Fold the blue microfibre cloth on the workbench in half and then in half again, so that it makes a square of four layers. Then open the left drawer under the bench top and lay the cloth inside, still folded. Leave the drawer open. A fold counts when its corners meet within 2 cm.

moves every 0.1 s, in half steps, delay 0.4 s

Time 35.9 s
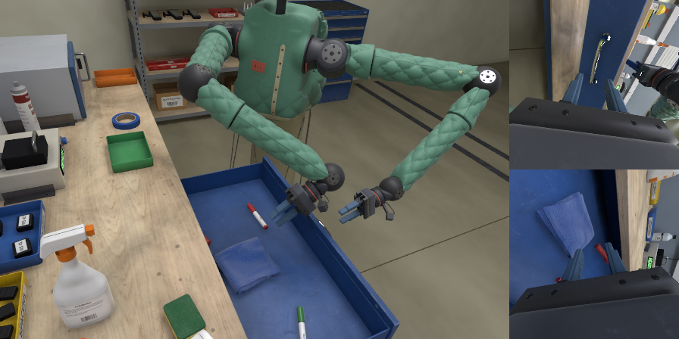C537 R528687438426558466447418476040e462603502 L591712465414533461470406486041e713610547

R493482510e516484502
Re516500499
hold
hold
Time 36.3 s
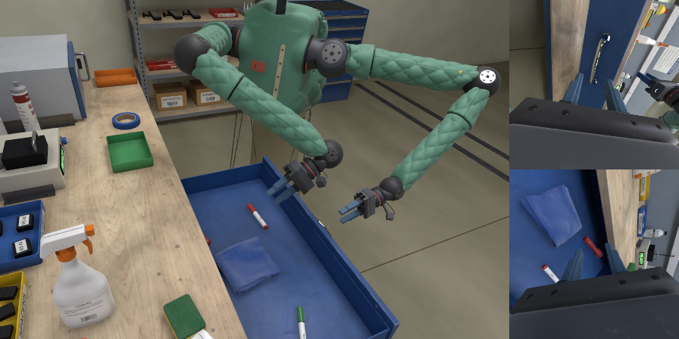C537 R526675445426557466448418476040e461588504 L592712465414533461470406486041e713610547

R499508496503500494500
R496522487507498484500
R492544474513496473500
R489560463517496463497
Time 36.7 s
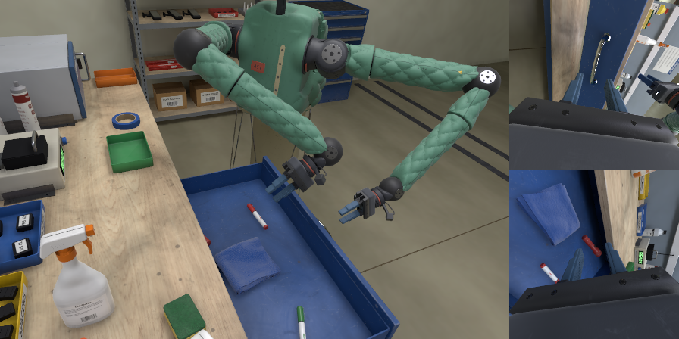C537 R526674445425558467447418476040e461584505 L591712465414533461470406486041e713610547

R489570455520496458500
R490574453523494455500
R493576453523494452500
R493574453523494452500
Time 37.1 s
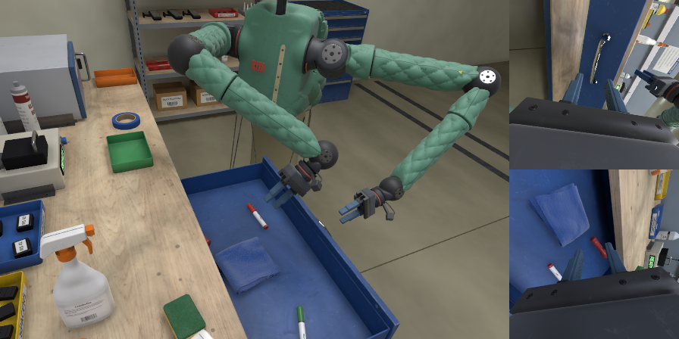C537 R525681441435569470437428470040e456588504 L592712465414533461470406486041e713610547

R493574453523494452500
R493572456521494453500
R492566460519494459500
R496560467516496465500
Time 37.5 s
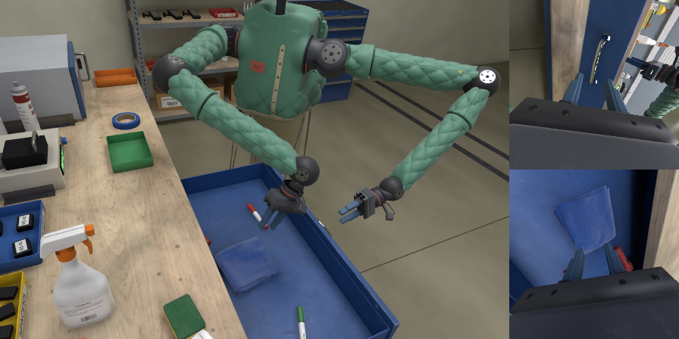C537 R523697431461590482420457458037e443605505 L591712465414533461470406486041e713610547

R497552480510498476500
R497548491504498487500
R499540499
R500534503
